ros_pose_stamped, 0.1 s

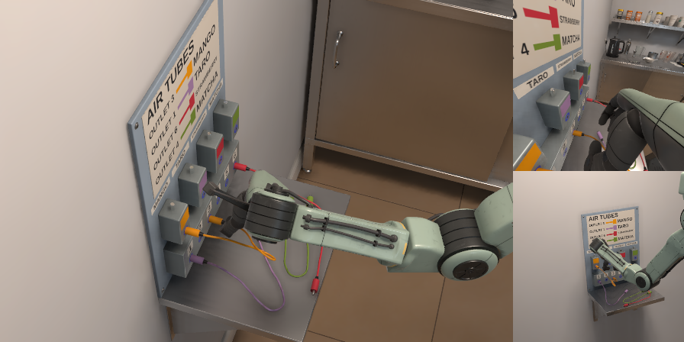R 717 92 166, 45 -2 -89, -13 -99 -5, 22, tips 22 26 129, 23 81 131, 8 53 85, -14 50 75. Camera 420 879 1291, 20 -61 -77, -94 -33 1
pose: {position: {x: 0.7168, y: 0.0925, z: 0.1658}, orientation: {x: -0.971, y: 0.069, z: -0.229, w: 0.007}}
gripper: {position: 0.0216}
thumb: {thumb_x: 0.0219, thumb_y: 0.0263, thumb_z: 0.1291}
index: {index_x: 0.0230, index_y: 0.0809, index_z: 0.1311}
middle: {middle_x: 0.0084, middle_y: 0.0533, middle_z: 0.0852}
ring: {ring_x: -0.0136, ring_y: 0.0498, ring_z: 0.0754}

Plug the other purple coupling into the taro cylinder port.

pose: {position: {x: 0.7063, y: 0.0501, z: 0.1318}, orientation: {x: -0.967, y: 0.122, z: -0.223, w: 0.014}}
gripper: {position: 0.0183}
thumb: {thumb_x: 0.0218, thumb_y: 0.0295, thumb_z: 0.1287}
index: {index_x: 0.0231, index_y: 0.0805, index_z: 0.1304}
middle: {middle_x: 0.0079, middle_y: 0.0525, middle_z: 0.0886}
ring: {ring_x: -0.0137, ring_y: 0.0488, ring_z: 0.0788}
